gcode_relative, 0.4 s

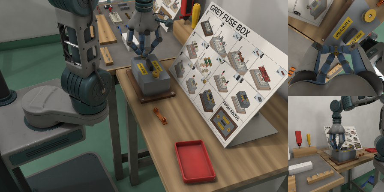R 450 17 110, 0 0 -100, -96 29 0, 17, tips 0 -18 155, 18 0 156, 0 19 156, -19 0 156. Base. Camera 28 -737 633, 37 66 -65, 87 -49 0

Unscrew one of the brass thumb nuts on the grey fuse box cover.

G91 G1 X0.3 Y0.3 Z2.1 A0.1 B0.1 C-50.9 S26.9
M100 (thumb) 0.0 -3.7 2.0
M100 (index) 4.0 0.0 1.0
M100 (middle) 0.0 2.5 0.9
M100 (ring) -2.5 0.0 0.9
